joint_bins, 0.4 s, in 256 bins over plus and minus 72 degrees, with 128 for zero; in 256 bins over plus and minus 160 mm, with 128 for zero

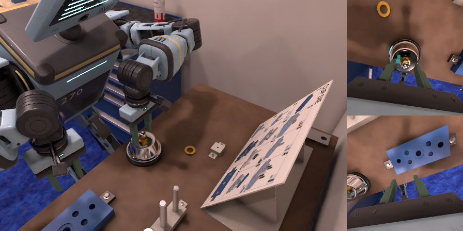R joints 129 61 -76 120 -77 106 70, 428 -290 132, 0 0 -100, -16 -99 0, 44. L joints 135 8 -90 96 -77 90 -92, 441 -40 96, 0 -1 -100, 1 -100 1, 49. Torso joints 338. Base. Camera 836 -423 638, -44 61 -66, 81 58 0

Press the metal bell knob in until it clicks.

128 128 129 128 129 129 128 103 129 128 129 128 129 129 128 117 126 128 128 128
